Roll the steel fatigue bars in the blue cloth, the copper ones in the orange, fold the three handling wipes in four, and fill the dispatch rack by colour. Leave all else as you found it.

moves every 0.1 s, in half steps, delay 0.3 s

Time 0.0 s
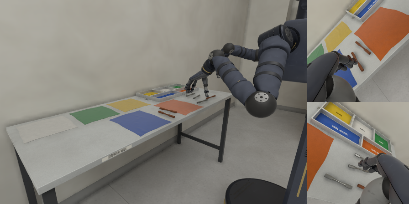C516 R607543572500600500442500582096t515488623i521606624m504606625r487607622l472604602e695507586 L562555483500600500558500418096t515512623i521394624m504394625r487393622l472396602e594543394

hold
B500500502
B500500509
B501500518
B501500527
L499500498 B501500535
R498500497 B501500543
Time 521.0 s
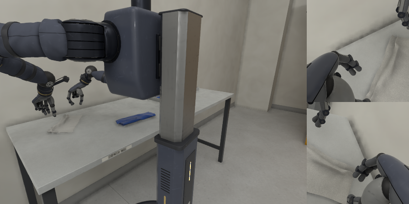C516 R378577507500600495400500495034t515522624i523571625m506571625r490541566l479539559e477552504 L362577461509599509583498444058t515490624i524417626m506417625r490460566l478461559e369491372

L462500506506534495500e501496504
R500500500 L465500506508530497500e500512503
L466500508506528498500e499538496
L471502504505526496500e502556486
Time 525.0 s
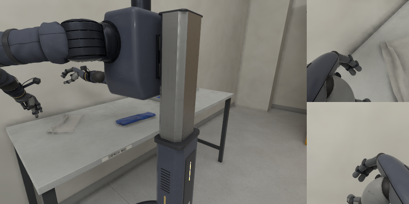C516 R366541506415552491456438565034t515522624i523571625m506571625r490541566l479539559e493548521 L344578464522597510541500409058t515490624i524417626m506417625r490460566l478461559e370500369

R547572470489504451500e491494502
R550564470490500453500e491492504
R550554470492498459500e492494503
R546544471493498463500
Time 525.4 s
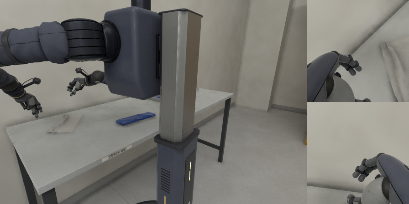C516 R375560502438578490446466577034t515522624i523571625m506571625r490541566l479539559e491548520 L344578464522597510541500409058t515490624i524417626m506417625r490460566l478461559e370500370

R541534477496496468500
R535524479497496475500
R527516485497496482500
R514510492499498488500
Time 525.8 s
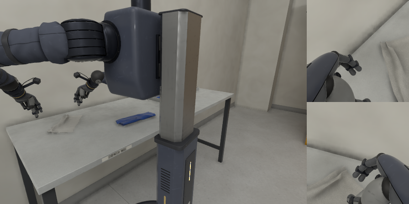C516 R387573495465592485439490578034t515522624i523571625m506571625r490541566l479539559e490547520 L344578464522597510541500409058t515490624i524417626m506417625r490460566l478461559e370500370

R506504498
hold
R500500500
hold
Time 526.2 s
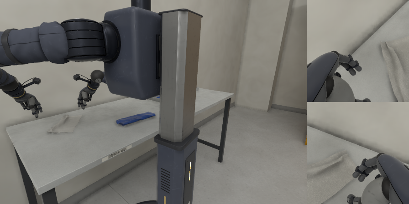C516 R393577492478596482436500577034t515522624i523571625m506571625r490541566l479539559e489547520 L344578464522597510541500409058t515490624i524417626m506417625r490460566l478461559e370500369

Rt500497500i500503500m500503500
R496504498498504501500t500489500i500511500m500512500 L506502505500504497500
R492508493500508503500t500488500i500511500 L517506513502510496500
R488510491500512503500 L523510518502514496500
R487510490499516506500i500503500 L524512522502516496500
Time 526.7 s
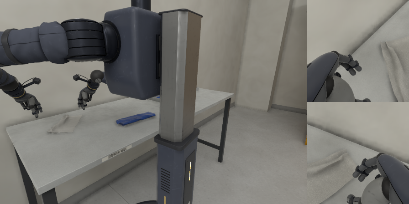C516 R393578492479596482436500577037t515521624i523573625m506573625r490541566l479539559e489547520 L344578464522597510540500409058t515490624i524417626m506417625r490460566l478461559e370500369

R486512488499518506500t500499500 L526514525502518493500
R485514486499520506500 L529514526502518493500
R482516486499520506500 L531514525502520493500
R482516486499520506500e480508473 L532514526502520493500
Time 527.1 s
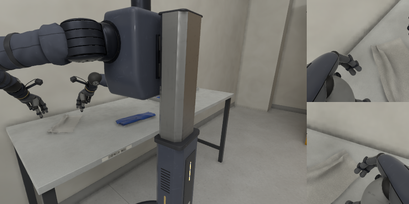C516 R390580490474595484444499583058t515510624i524583625m506583625r490541566l479539559e487549516 L349580469527596509530500405058t515490624i524417626m506417625r490460566l478461559e370505372

R483516487499520506500 L533514528504520495500
R483516487499520506500 L530514527504520495500
R485516486499518506500 L528516524502518493500
R486516488499516506500 L525516524502516493500
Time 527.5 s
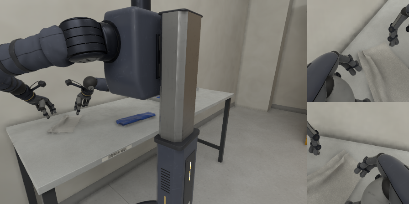C516 R386583487468594487458498591058t515510624i524583625m506583625r490541566l479539559e483552510 L356583474533594506516501401058t515490624i524417626m506417625r490460566l478461559e372511378

R487518490500514503500 L521518519502514496500
R490518490500512503500 L519518516502512496500
R494518495500510503500 L514516512500510497500e509510526
R496518498 L509516508e506504518
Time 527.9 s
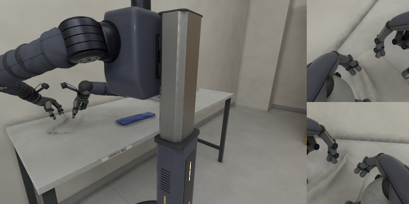C516 R383587485463593491470497595058t515510624i524583625m506583625r490541566l479539559e479554503 L362587480538593503502503400058t515490624i524417626m506417625r490460566l478461559e374517386

R499518498501502502500 L505518504500502500500
R500520497 L503522500
R500522497 L500522500
R500520500 L500520500
